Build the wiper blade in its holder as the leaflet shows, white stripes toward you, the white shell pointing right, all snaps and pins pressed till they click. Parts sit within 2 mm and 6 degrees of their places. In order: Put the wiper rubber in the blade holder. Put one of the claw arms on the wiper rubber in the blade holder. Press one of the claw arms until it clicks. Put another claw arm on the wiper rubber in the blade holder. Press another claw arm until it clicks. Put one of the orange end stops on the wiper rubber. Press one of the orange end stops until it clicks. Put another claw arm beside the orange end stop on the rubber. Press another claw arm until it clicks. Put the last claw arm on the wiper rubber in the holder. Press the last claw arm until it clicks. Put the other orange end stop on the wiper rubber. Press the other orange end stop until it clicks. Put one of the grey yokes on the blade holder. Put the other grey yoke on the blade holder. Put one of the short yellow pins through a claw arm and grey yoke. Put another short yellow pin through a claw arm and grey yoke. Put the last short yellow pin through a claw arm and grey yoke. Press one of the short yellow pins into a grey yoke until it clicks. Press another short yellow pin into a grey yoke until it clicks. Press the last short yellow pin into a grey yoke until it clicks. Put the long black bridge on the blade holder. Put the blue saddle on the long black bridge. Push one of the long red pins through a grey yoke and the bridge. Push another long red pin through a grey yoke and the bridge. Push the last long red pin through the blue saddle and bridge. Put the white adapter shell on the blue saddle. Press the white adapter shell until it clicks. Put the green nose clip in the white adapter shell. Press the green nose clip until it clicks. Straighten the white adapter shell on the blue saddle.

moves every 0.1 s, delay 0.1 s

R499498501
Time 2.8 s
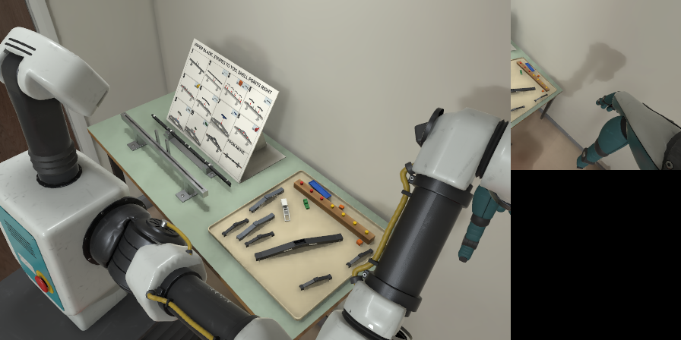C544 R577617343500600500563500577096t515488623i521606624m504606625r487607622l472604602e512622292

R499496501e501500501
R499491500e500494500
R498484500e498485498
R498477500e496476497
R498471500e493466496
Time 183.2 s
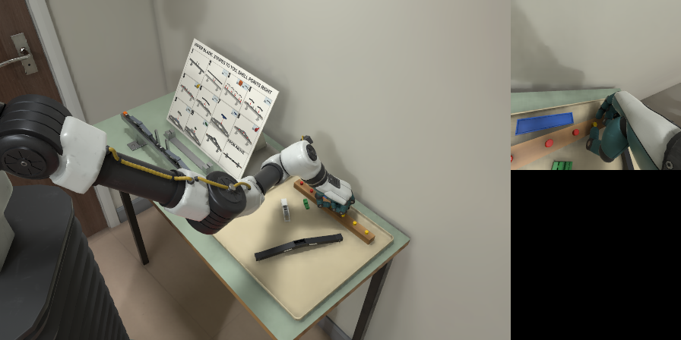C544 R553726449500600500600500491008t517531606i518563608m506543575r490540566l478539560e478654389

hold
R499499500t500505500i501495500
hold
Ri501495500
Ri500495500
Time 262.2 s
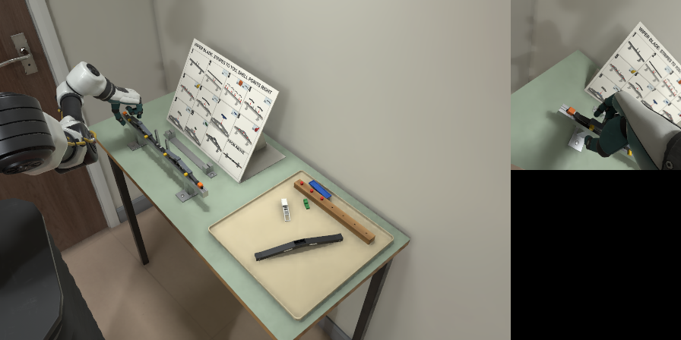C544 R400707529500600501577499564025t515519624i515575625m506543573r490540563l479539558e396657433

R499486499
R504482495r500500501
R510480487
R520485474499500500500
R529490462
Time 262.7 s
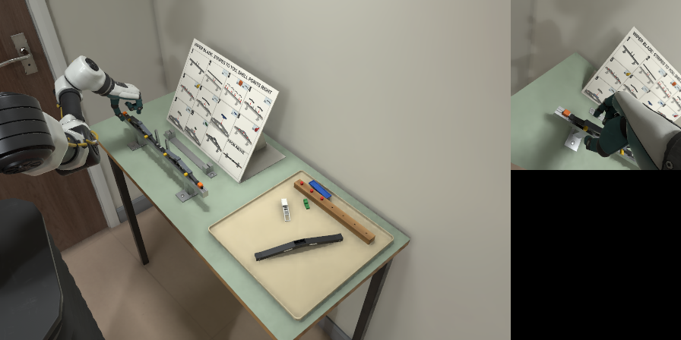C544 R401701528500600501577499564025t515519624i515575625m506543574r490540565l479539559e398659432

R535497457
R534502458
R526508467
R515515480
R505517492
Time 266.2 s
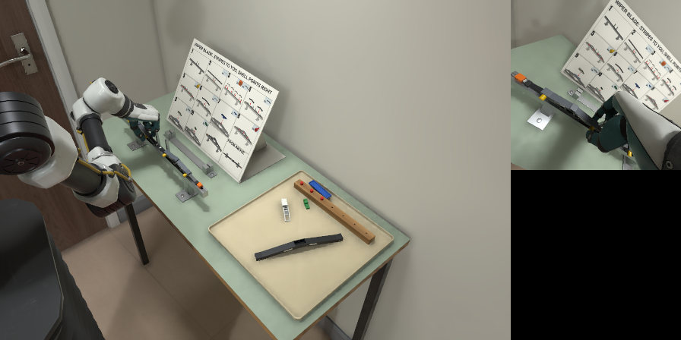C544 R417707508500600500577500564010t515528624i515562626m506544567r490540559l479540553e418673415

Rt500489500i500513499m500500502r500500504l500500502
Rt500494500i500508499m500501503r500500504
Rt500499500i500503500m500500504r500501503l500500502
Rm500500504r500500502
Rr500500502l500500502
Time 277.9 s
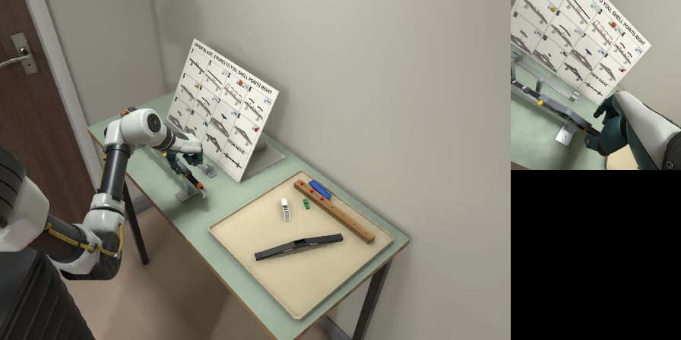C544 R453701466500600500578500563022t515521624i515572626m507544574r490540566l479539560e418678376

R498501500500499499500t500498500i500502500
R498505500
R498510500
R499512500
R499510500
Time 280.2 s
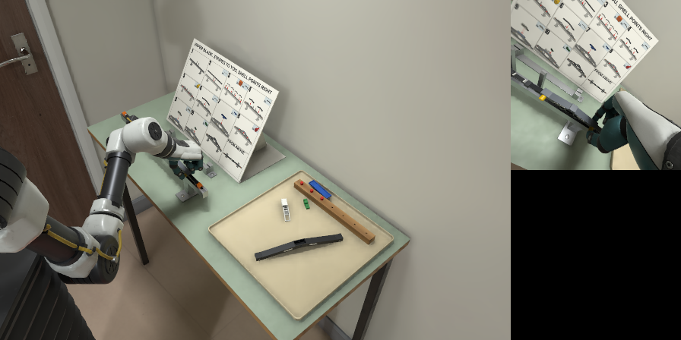C544 R453707466500600500577500564009t515529624i516561625m507544572r490540564l479539558e417679374

R498498499t502520494m500500497r500500497
Rm500500497r500500497l500500498
Rm500500497r500500497l500500498
hold
Rm500500497r499501498l500501498
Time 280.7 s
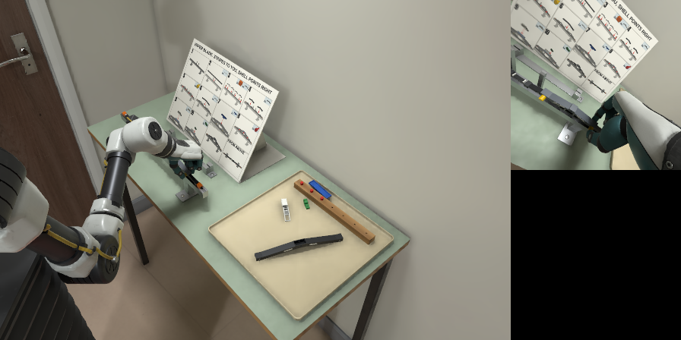C544 R453707466500600500577500564008t515530624i516561625m507544567r491540559l479540554e417679374

Rt501510497i502489496m500500499r500500499l500500499
Rt500499500i500499500m500500501r500500501l500500501
Rt500498500i500502500m500500502
Rt500496500i500504500
Rt500492500i500509500m500500502r500500502l500500502
Ri499509500m500500502r500500503l500499504
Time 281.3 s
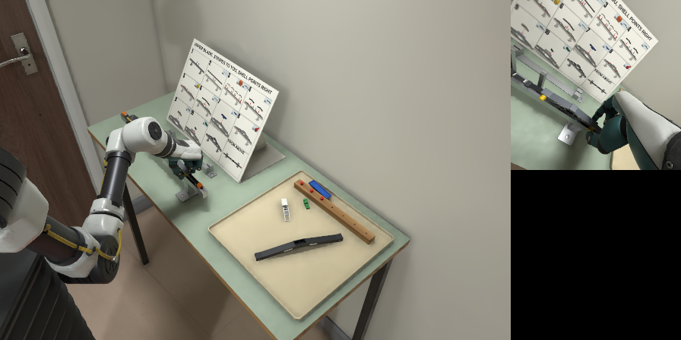C544 R452707466500600500577500564013t515526624i516565625m507544567r490540559l479540554e417679374

Rt500497500m499501503r500500504
Rm499499505r500501503
Rr500500503l500500502
Rt500500501m500499503
R499495499500499500500
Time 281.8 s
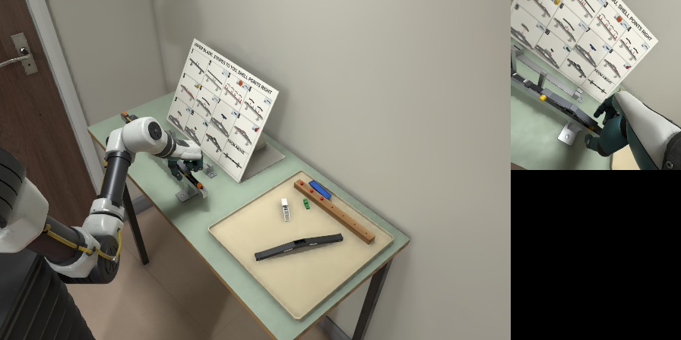C544 R452707466500600500577500564022t515521624i515573625m506543573r491540565l478539559e417679374

R500489499i500499500r499500501
R504484497497495501500
R510482494493489502500r500500501
R519483489490482504500
R527487485488477505500
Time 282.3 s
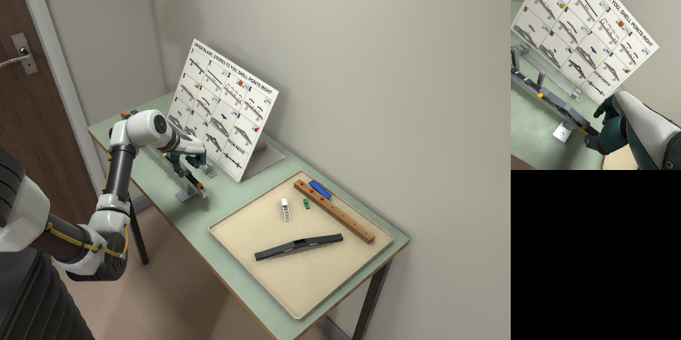C544 R455701464499600494570505571022t515521625i515573625m506543574r490540566l478539559e421678375

R533492481487473507500
R536496478487473508500
R538497476489474508500
R540498475492476509500
R542500473494476510500
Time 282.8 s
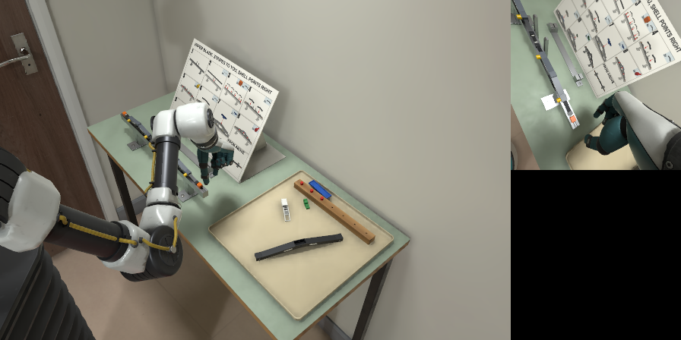C544 R472699454495596473533528590022t515521625i515573625m506543574r490540566l478539559e449669370

R545502471497478510500
R549504468500479510500
R552505466503481509500
R554506464507483508500
R555508463510485506500
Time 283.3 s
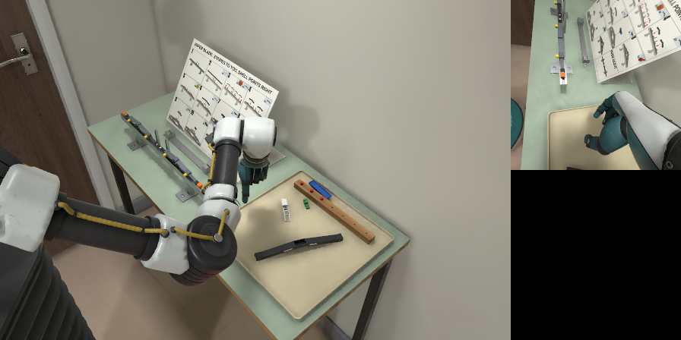C544 R495702439491594468494532595022t515521625i515573625m506543574r490540566l478539559e475649357

R554509463513488503500
R553511463516490500500
R547513466517492497500
R539515471517494495500
R527514479514497494500
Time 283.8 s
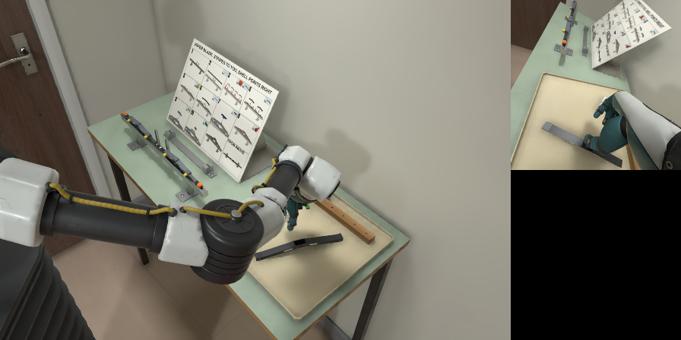C544 R521708422494599489475509596022t515521625i515573625m506543574r490540566l478539559e487628346

R515510487509498495500
R506505494504499497500
R500501498
hold
hold
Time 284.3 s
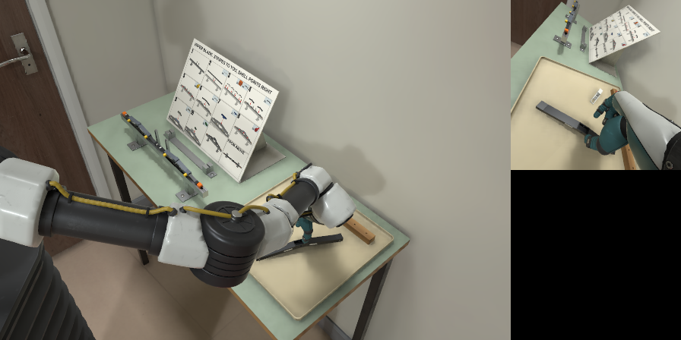C544 R528712418500600500473500596022t515521625i515573625m506543574r490540566l478539559e487627344

hold
hold
R497497499
R496497500
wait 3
Rt500499500i500502501m500500502
Rt500492501i501510502m499501512
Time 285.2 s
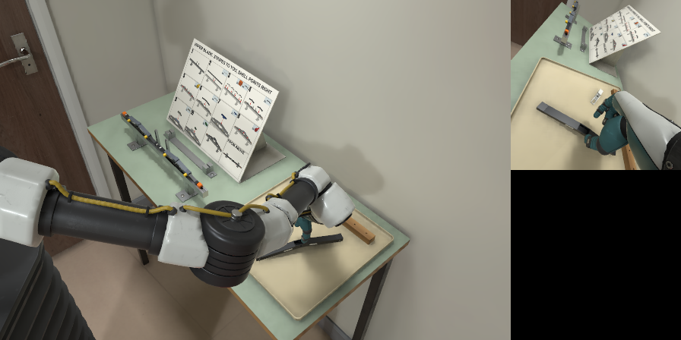C544 R527712418500600500473500596022t515521625i515573625m506543574r490540566l478539559e487626344

Rt500481501i502520501m499512533
Rt500472499i505524499m498542546
Rt500475497i507521497m500555537
Ri506513497m501546516
Rm502526501
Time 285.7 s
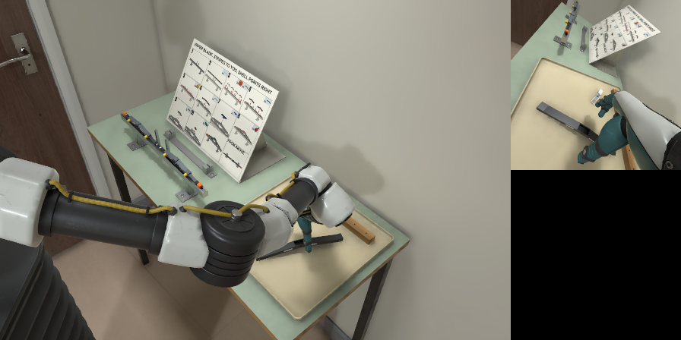C544 R527712418500600500473500596090t515491624i521602625m505589626r490540566l478539559e487626344

hold
hold
hold
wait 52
R498500499t500506501i500495501m500495500
R499503499t500517501i500483501m500487500
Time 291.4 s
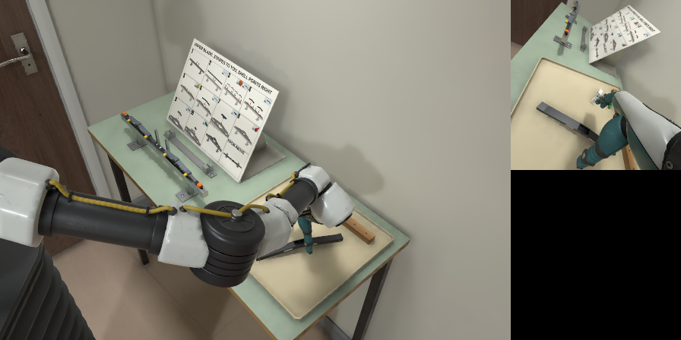C544 R527712418500600500473500596096t515488623i524606624m506606625r490540566l478539559e487626344

R499507499t500516501i500484501m500487500
R499511500t500513500i500487500m500487500
R498513500t500514500i500487500m500488500
R498514500500501499500t500514500i500488500m500488500
R499514499t500513500i500488500m500488500
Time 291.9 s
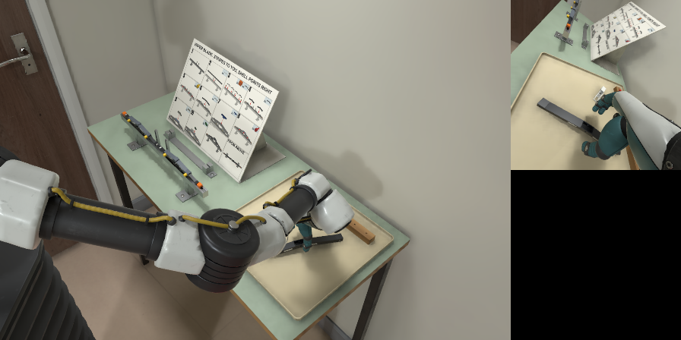C544 R528718418500600500473500596057t515512624i523582625m506585625r490540566l478539559e485633346

R499514500t500510500i500489500m500488500
R499512499t500507500i500495500m500489500
R498508500t500502500i500496500m500496500
Rt500499500i500499500
Rt501509498i500494499m500496499r500500498l501500499
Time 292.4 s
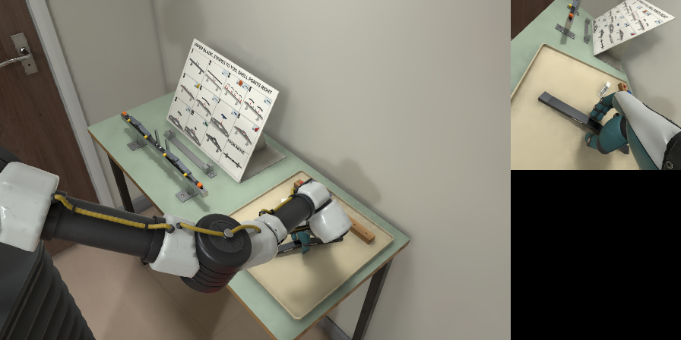C544 R528724418500600500474500597031t515524624i523570625m506570625r490540566l478539559e482640349

Rt500501500i500499500m500500501r500501500l501500500
Rt501511498i500495499m500495499r500500499l501500499
Rt499497501i500502501m500500501r500500501l500500501
hold
hold
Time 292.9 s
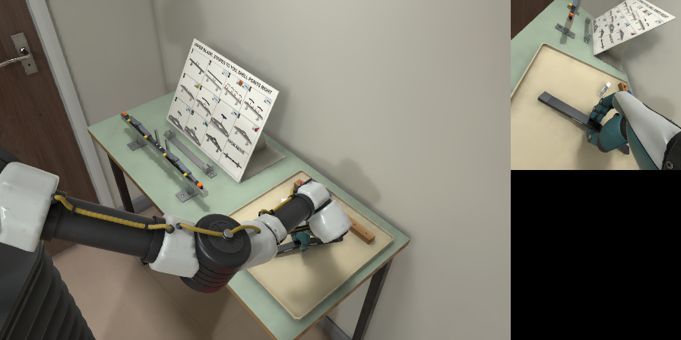C544 R528724418501600500474500597023t515529624i524567625m506568625r490540566l479539559e481640349

Ri500501500m500501500
R499497499t500499500
hold
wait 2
Rt500506500i500494500m500495500
hold
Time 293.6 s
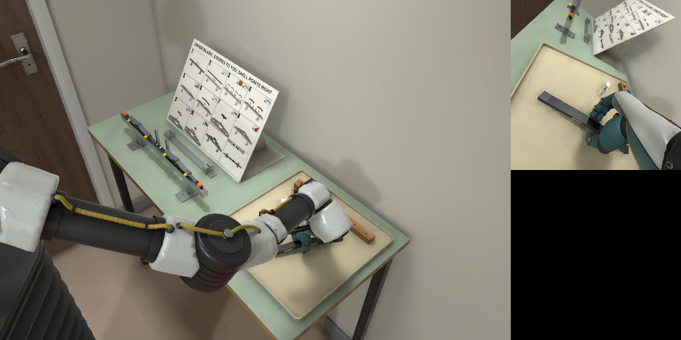C544 R528724418501600500474500597029t515525624i524568626m506569626r490540566l479539560e481640350

Rt500505500i500494500m500494500
Rt500504500i500494500m500494500
Rt500504500i500494500m500494500
Rt500500499i500499500m500494500
Rt500504499i500497499m500498499
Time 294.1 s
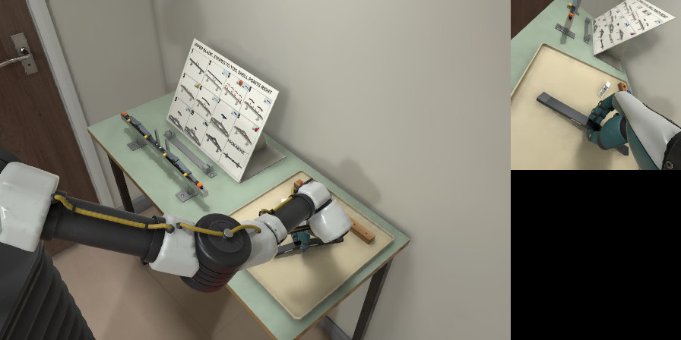C544 R528724418501600500474500597014t515531625i524560626m507560626r490540566l479539560e481640350

Rt501511497i499495498m500497498r500500498l500500498
Rt502517495i499493497m499495496r500500497
Ri499493497l501500497
Ri499492497m499493497r500500497
Rr500500497l501501498
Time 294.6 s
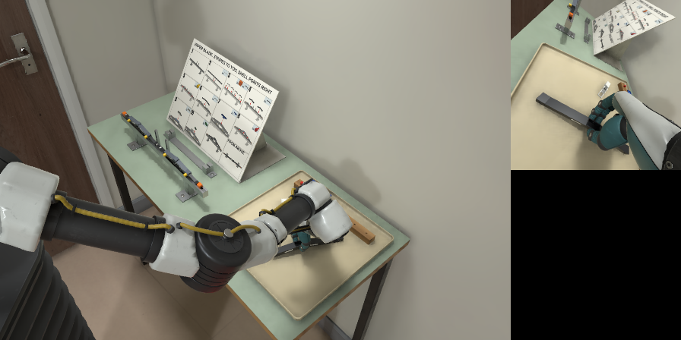C544 R528724418501600500474500597012t515532624i524559625m506560625r490540563l479539557e481640350

R498495500i498492498r500500497l500500498
R498488501r500500497l500500498
R497481504
R493471513r500501497l500501498
R488465523
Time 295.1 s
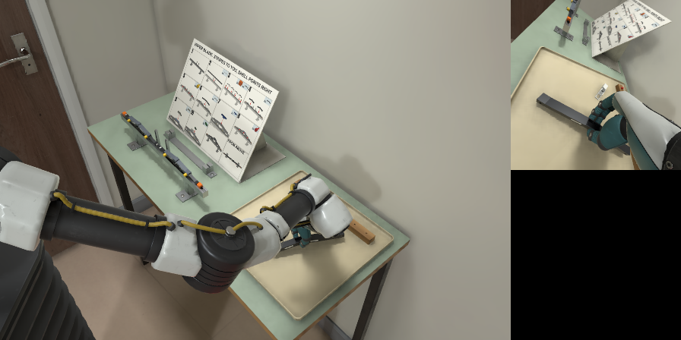C544 R528720419501600500474500597012t515532624i524559626m506560625r491540559l479540554e483637348

R481460537
R474461546500501500500r499501499l500501498
R468462553500503500500
R464467553500505501500
R460471553499509501500r500501499
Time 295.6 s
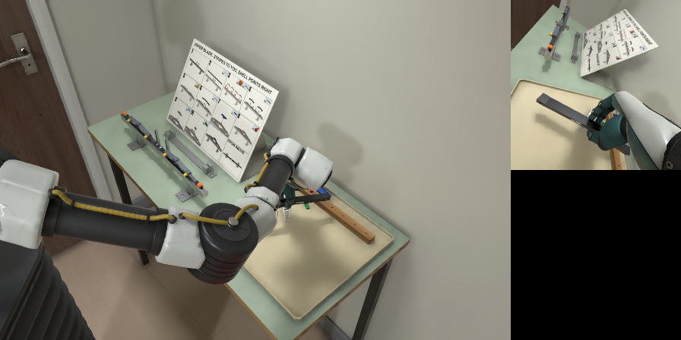C544 R518703439501600500476501597012t515532624i524559626m506560625r490541557l478541551e484634349

R457474552499513501500
R453476551498517500500
R450479549498519500500
R447482547498520500500
R445484544498521500500
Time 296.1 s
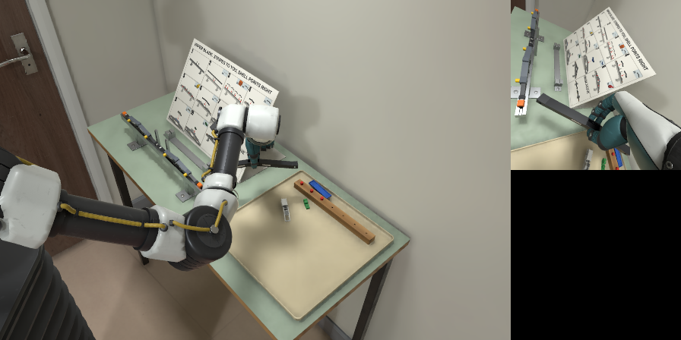C544 R496692464498600497501503600012t515532624i524559626m506560625r490542556l478541551e473650364

R443487541497521500500
R442489539497522500500
R439492536497522501500
R437494533497522500500
R436498530497522500500
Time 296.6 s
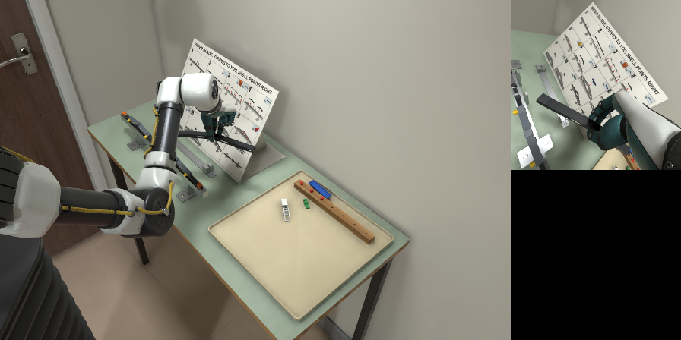C544 R468686484495600494536508593012t515532624i524559626m506560625r490542556l478541551e443662390

R434501528497522500500t500515496i499491497r500501499
R436505524497522500500
R438508520497521500500
R446512515497519500500
R457515511498516500500
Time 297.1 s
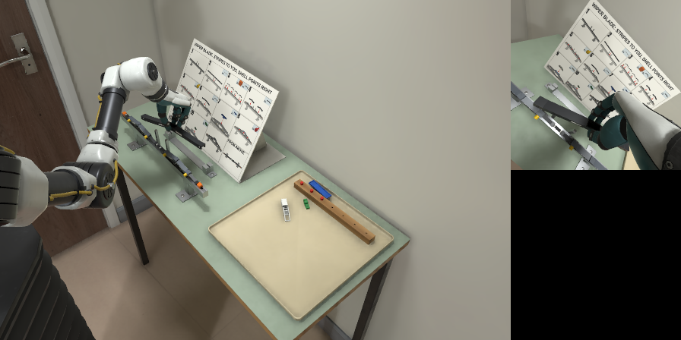C544 R437689496491599491567512573012t514532625i524558626m506560625r490543556l478541551e412659405

R474514505499511500500
R486510502500506500500t503515495i498493497m500493497
hold
hold
R498498499
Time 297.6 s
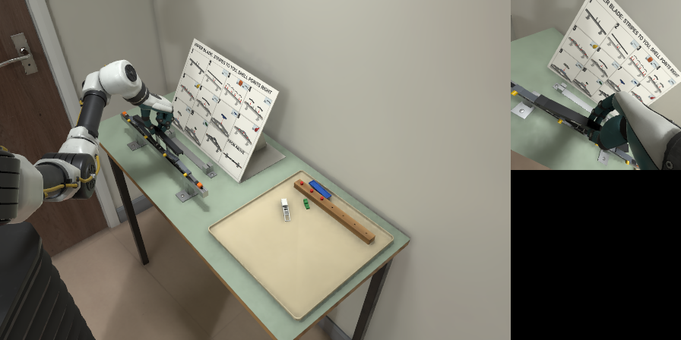C544 R428694499490599491576513563012t514532624i524559625m506560625r490543556l478541551e402655409

R498499499
hold
Rl501499502
hold
hold
Rl501499501
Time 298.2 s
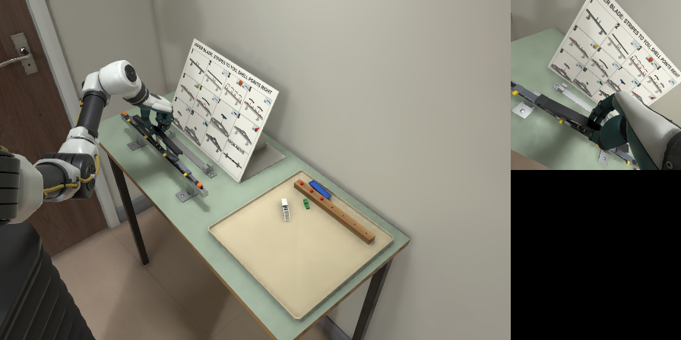C544 R428694499490599491576513563012t514532624i524559625m506560625r490543556l479540552e402655409

Rl501499501
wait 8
R500498498
hold
hold
hold
R499499501499502499500
R499499502497503497500
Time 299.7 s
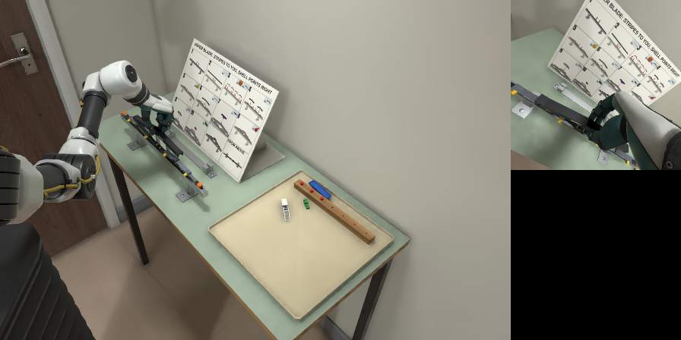C544 R428694499490599491576513563012t514532624i524559625m506560625r490543556l479539553e402655408

R499499503497503496500
R499499502497503496500
R500502501498502497500
R499502499
R498502497
